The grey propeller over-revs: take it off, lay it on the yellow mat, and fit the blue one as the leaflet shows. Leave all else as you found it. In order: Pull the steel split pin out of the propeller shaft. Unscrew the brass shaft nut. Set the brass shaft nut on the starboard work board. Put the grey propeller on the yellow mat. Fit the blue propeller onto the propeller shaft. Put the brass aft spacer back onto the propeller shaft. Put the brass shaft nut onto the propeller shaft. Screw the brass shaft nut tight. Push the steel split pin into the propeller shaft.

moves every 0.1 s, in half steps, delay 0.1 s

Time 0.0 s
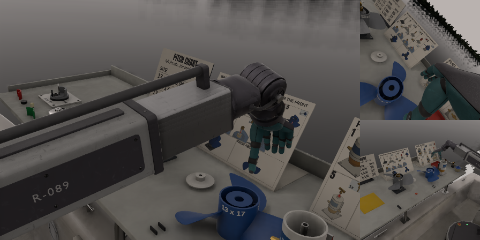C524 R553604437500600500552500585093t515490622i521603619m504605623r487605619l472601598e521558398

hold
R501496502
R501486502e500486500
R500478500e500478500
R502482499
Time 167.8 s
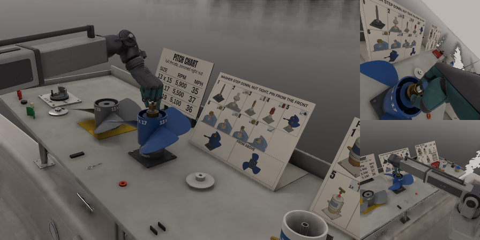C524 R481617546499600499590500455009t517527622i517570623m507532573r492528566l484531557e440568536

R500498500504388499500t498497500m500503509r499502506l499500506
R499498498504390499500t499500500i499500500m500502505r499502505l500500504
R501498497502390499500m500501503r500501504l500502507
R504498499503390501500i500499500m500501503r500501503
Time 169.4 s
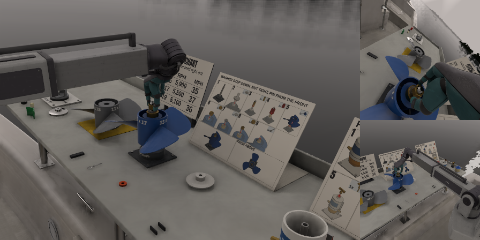C524 R481617546500600500451500587017t516523622i515573623m506536587r492531578l482532570e477568509

R501500502500546500500t499505500
R500500500500586500500t500505500i500499500
R499500498500606500500t501504499i501495499
R499500498500612500500t502514496i502484497m501499497r500499497l501500498
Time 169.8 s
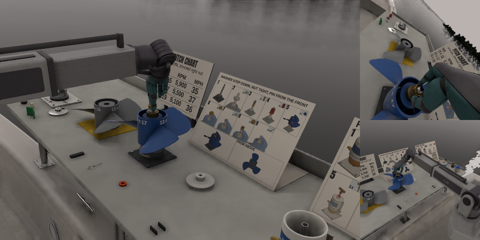C524 R481617546500600499492501600010t514527622i515568623m506536587r492531578l482532570e469568505

R500500500501612497500t503522491i504472492m501498496r500499496l502499496
R500500500501610497500t504524490i505469490m500498496r500499496
R500498500499610498500m500498496r500499496l502499496
R500498500499608498500m500498496r500499496l501499496
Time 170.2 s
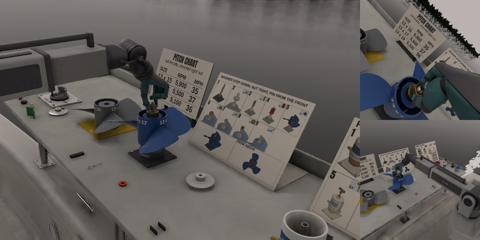C524 R481617546499600500568501573006t516530621i515566623m506534583r492530575l483531566e449568505

R500498500499608496500t502522491i505471491m500499496r500499496l501499496
R500498500497612497500m500499496r500499496l501499496
R500498500497610499500m500499496r500499496l501500497
R500498500497610499500m500499496r500499496
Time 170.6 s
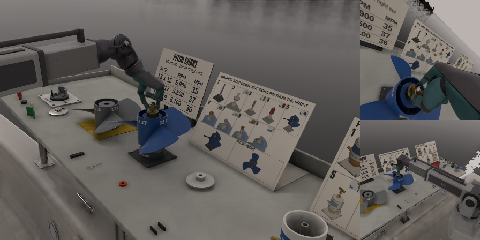C524 R481617546499600500600501502005t516529621i515566623m506533578r492529571l484530561e438568520

R500498500497612499500i505470490m500499496r500499496l500501498
R500498500497612499500m500499496r500500496
R498498501498610501500
R498498501498602501500t500518493i503478494m500500498l500500499
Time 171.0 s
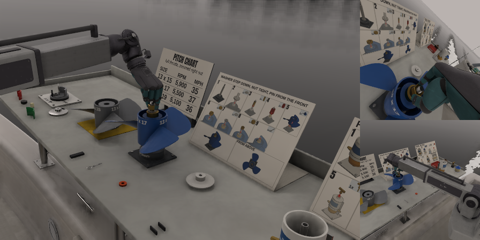C524 R481617546501600501569500428005t516529622i515565623m507532573r492528567l483530558e442568541

R500498500498564501500t500506498i501493499m500500501r500499500l500500501
R500498500498516501500t500499500i500501500r500500501
R498498501499458503500m500500502
R498500501499414503500i500501500
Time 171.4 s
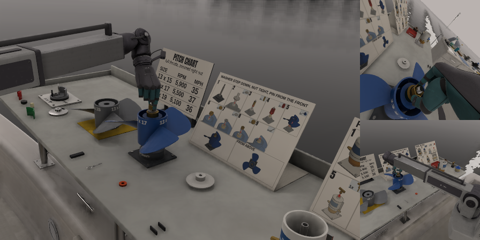C524 R481617546501600500542500409008t516527622i515567623m507532574r492528567l483530558e451568550

R498500501500392500500t500499500
R500500500500388500500t500497500i500502500
R500500500500390500500t500495500i500505500m500501503r500500503l500500502
R500500500502390499500t499496500i500505500m500502506r499501506l500501505
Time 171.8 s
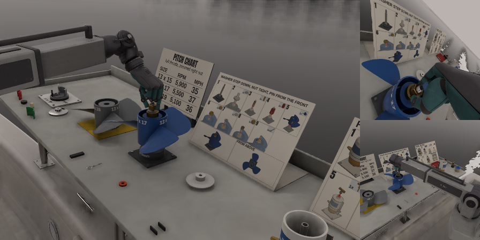C524 R481617545499600499594501465011t516525622i515570623m507532575r492528568l483530559e440568535

R500498500504390499500t499498500m500501506l500500505
R502498499504390499500i500501500m500501506r499502506l499501507
R502498499502388499500i500499500m500501505r500501503l500500503
R502500499502388499500r500501502l500501502
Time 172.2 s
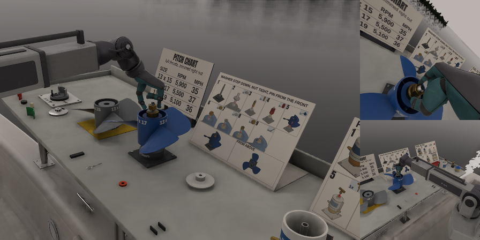C524 R481617546499600499590501544016t515522622i515574623m507533582r491530575l482531566e439568515

R504498499504390501500m500501502r500501502l500501502
R504498499503390501500m500501502l500501505
R503498501503388501500m499501502
R503500501503390503500m499501502
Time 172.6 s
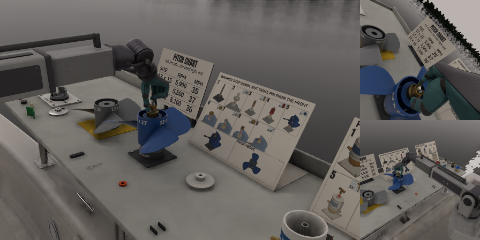C524 R481617545501600498528502596017t515522622i515573623m507535585r491531578l482532569e454568504

R504500501503390503500m500502501l500501501
R504498501501398502500t500501500i500497500
R503498503501436502500t500505500i500494500
R503500501501484502500t500508500
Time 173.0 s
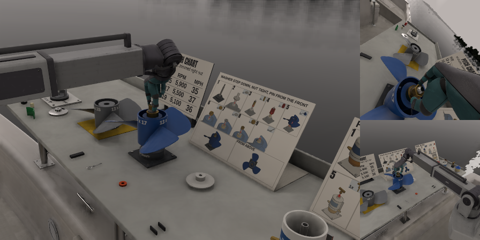C524 R481617546501600500455501589016t515523622i515571623m507536587r491531579l482532570e474568508

R502500499501542502500t500509500i501494499
R500500500499586503500t500500501i501495499
R498498501500606500500t501507497i501489498m500499499r500500498l500500499
R498498501499612498500t503517493i502479495m500498496r500499496l501499497
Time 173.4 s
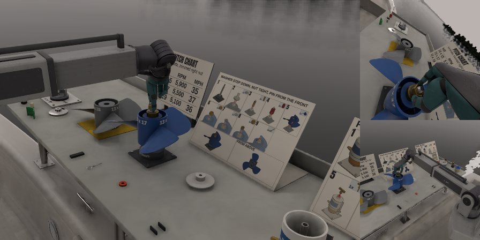C524 R481617546499600499492501600010t514527623i516568623m507537587r491531579l482532570e470568505

R500498500501612497500t504526489i504472491r500499496l501499496
R500498500501610497500t504524490i505472491m500498496r500499496l502499496
R500500500501610497500t504523491i505472491m500498496r500499496l502500496
R500500500499610498500i504471491m500498496r500499496l501500496
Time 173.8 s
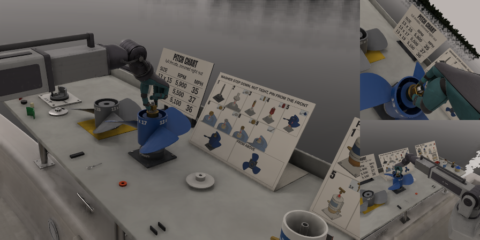C524 R481617546499600500567501574006t514530621i519566623m507534582r491530574l483531565e449568505

R499498503499610498500m500499496r500499496l501499496
R499498504497610497500t508522491m500499496r500499496l500499496
R501498502497612497500m500499496r500499496l500500496
R500498500497610499500t507523491m500499496r500499496
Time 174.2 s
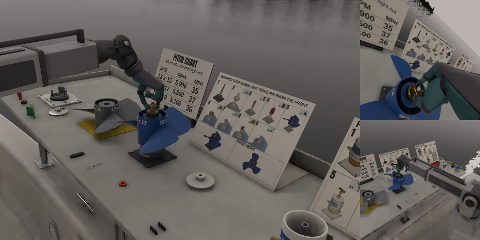C524 R481617546499600500600501502005t514530621i519566623m507532577r492529570l484530560e438568520

R501500502497610499500m500499496r500500496
R501500502497610499500
R501500502498612501500t504524490m500500497r500500497l500500499
R501500502498604501500t503518493i500478493
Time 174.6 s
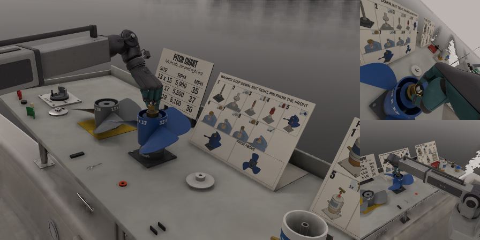C524 R481617546501600501570500428004t517529621i519566623m507531573r492529566l483531557e442568540

R501498502496566501500t501506498i500493499m500500501r500500499
R501498502497516503500t499500500i501500500r500500501l500500501
R501500502499458503500t499500500i501501500
R500500500500414500500t499499500i501500500
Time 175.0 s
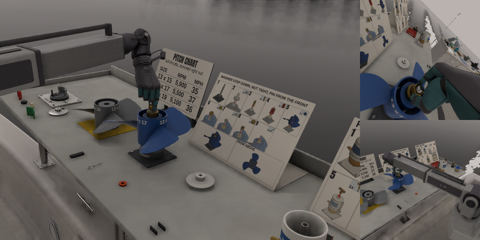C524 R481617546500600500543500410006t517528622i518567623m507531573r492528566l483531557e451568550

R499500498500394500500i501500500
R501498497500390500500t500497500i501502500
R502498499502388499500t499494500i500504500m500501504r500500503l500500502
R500500500502388499500t498494500i498504500m500503509r500501506l500500508
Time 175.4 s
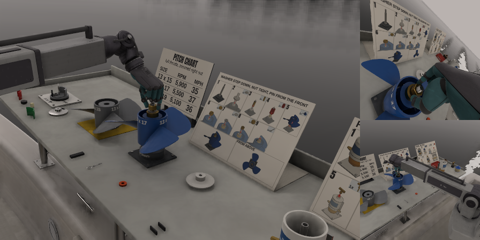C524 R481617546499600499594501465010t517525622i519570623m507531573r492528567l483531557e440568536

R500500500502390499500t498497500i497502500m500503509l500500506
R502500499502388499500t499500500m500503508r499503506l499501506
R502498499504388499500m500502505r499502505l499501505
R504498499504390501500m500502504r500501503l499501504
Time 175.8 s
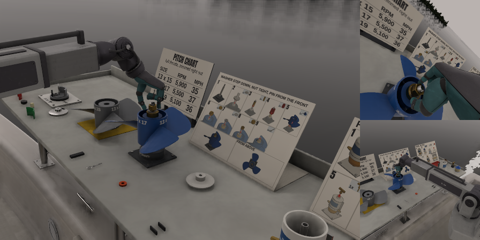C524 R481618546499600498589501545017t515522622i516573623m507535584r491530574l482531565e439568515

R504498499503390501500r500501502l500501505
R504500501503390501500
R503500501503390501500r500500501l500501502
R503498501503388501500l500500501
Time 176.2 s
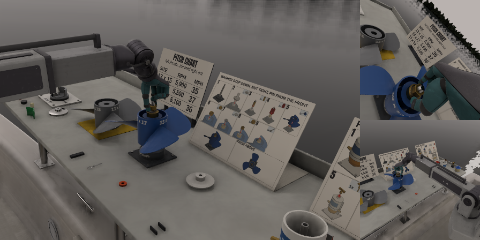C524 R481618545500600498529502596017t515522622i516573623m507536587r491532578l482532570e454568504

R503498501503388503500
R504500501501396504500
R503500501501436502500
R503498501501476502500
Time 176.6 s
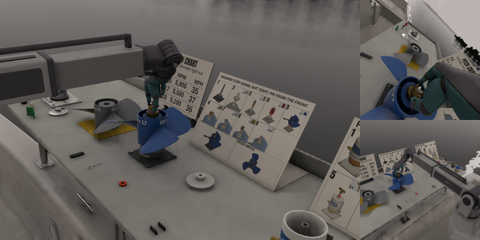C524 R481617546501600500455501589017t515522622i516573623m507536587r491531578l482532570e474568508

hold
hold
Rt500501500i500493499
R501502502498510501500t500504500i500490499
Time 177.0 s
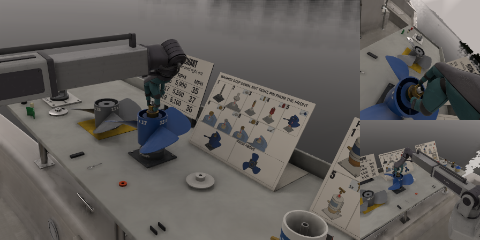C524 R481617546500600500451500587017t515522622i516573623m507536587r491531578l482532570e477568509

R500502500498548501500t500508500i500493499
R498500501500586500500t500504500i500501500
R497500499502606499500t500504499i500495499m500499499r500500498l501500500
R498500501501610497500t502513495i502484496m500498496r500499496l501500497
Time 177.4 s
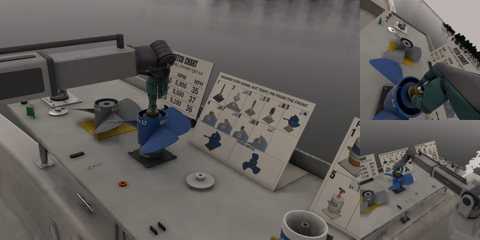C524 R481618546499600499493501600011t514527622i515568623m507536587r491531578l482532570e469568505

R500500500499610498500t503522491i504473492l502499496
R500498500499610498500i504473492m500498496r500499496
R500498500501610497500t503521492i504472491m500498496r500499496l502500496
R500498500501610496500m500498496r500499496l501499496
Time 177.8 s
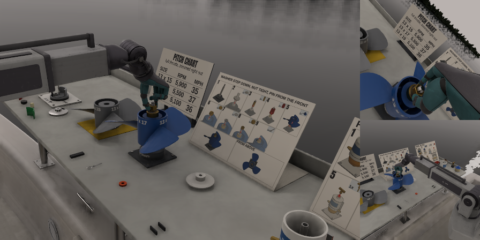C524 R481618546498600499567501574006t515529621i515567623m507534582r492530574l483531566e449568506

R499498498499610496500m500499496r500499496l501499496
R499498498497610499500m500499496r500499496l501499496
R499498498497612499500m500499496r500499496
R497500499497612499500t500520492m500499496r500499496l500500498
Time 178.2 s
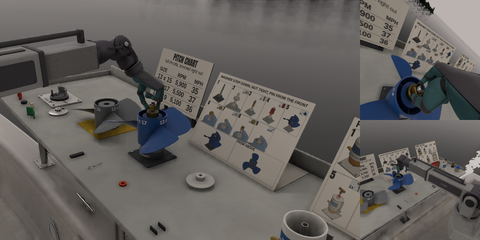C524 R481618546499600501600501502005t517530621i515567623m507533577r492529570l484530560e438568520

R498500501497612499500m500499496r500499496l500501498
R500498500497610499500
R499498498498610501500m500500497r500500497l500501499
R499498498498602501500t500516494i503479494
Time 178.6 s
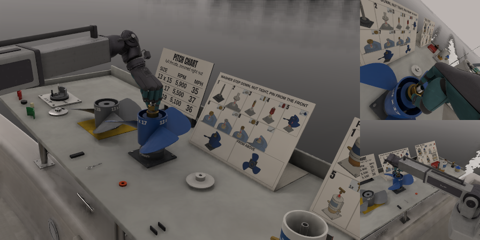C524 R481618546501600501569500428005t517529621i516566623m507532573r492528566l483531557e442568541

R500498500497564503500t500506499i501493499m500500501r500501500
R500498500497514503500t500501500i500501500r500500501l500499501
R498498501498458501500t501500500i500501500
R498500501500414500500i499501500
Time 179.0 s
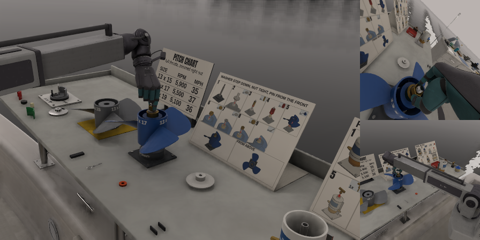C524 R481618546500600500543500410007t517527621i516567623m507532573r492528567l483531558e451568550

R500500500500394500500t500499500i500501500
R502500499500388500500t500498500i500502500
R502500499502388499500
R500498500502388499500
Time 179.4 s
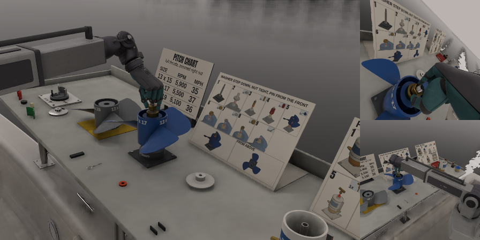C524 R481618546499600499593500464010t517526621i516571623m507532574r492528567l483530558e440569536

R500498500502388499500
R500498500502388499500
R502498499504388499500t500499500m500500502r500500501l500500502
R504496501504388499500
